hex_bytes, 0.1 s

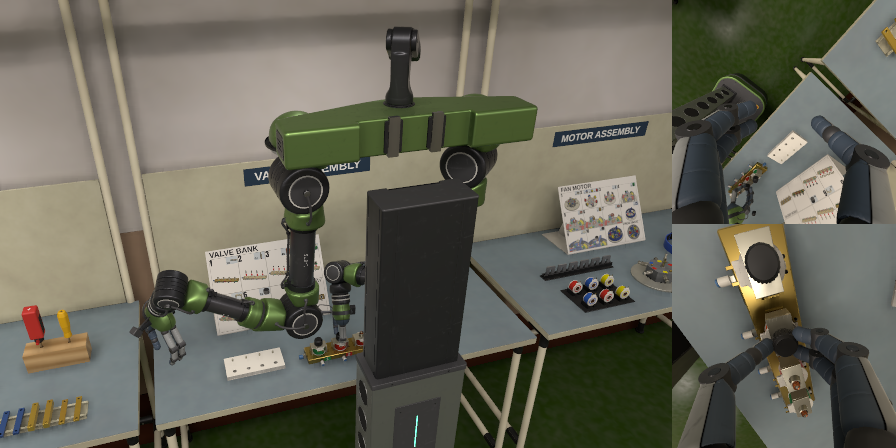R 10 1216 1451, -2 99 16, -15 -17 97, 19, tips 0 -19 145, 12 18 146, -12 16 147. L -445 974 1099, 0 100 0, -79 0 61, 60, tips 0 39 145, 12 -38 146, -12 -38 147. Base. Camera 2111, 0 48 88, 100 0 0

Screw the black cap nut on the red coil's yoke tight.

8027F98007FC794A9FF7780080080080080080080080080080080080080080080085A800800800800800800800800800800800800
